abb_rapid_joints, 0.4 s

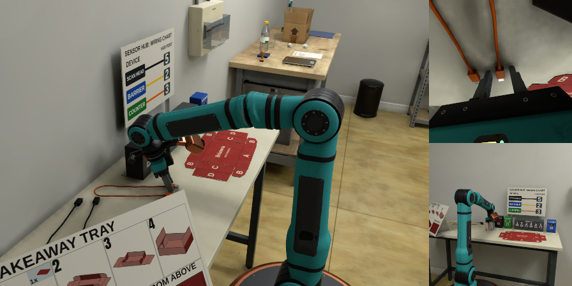R joints 61 -2 113 -11 87 151, 261 -447 15, -31 18 -93, -50 -87 0, 37. Base. Camera 893 516 767, -58 -68 -45, -77 63 5
MoveAbsJ [61.1,-1.6,113.2,-10.6,86.7,151.1], vmax, fine, tool0;
g_MoveTo 36.8;
Set_base [0.0,0.0,0.0];

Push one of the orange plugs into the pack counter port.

g_MoveTo 0.0;
Set_base [0.2,0.1,0.0];
